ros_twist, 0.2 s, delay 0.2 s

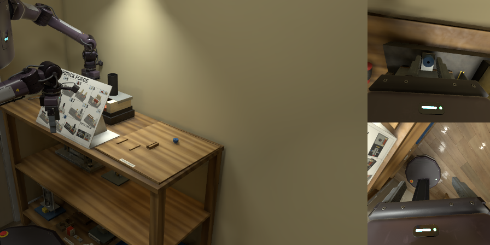R 288 -106 188, 0 0 -100, 0 -100 0, 110. L 401 606 76, 0 0 -100, 67 -74 0, 36. Base. Camera 488 -1410 776, 21 89 -41, 98 -21 6

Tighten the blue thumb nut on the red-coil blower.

right_twist: {linear: {x: 0.000, y: 0.000, z: 0.000}, angular: {x: 0.00, y: 0.00, z: 0.00}}
right_gripper: {position: 0.110}
left_twist: {linear: {x: -0.002, y: -0.001, z: 0.002}, angular: {x: 0.00, y: 0.00, z: 0.64}}
left_gripper: {position: 0.000}
cmd_vel: {linear: {x: 0.000, y: 0.000}, angular: {z: 0.00}}
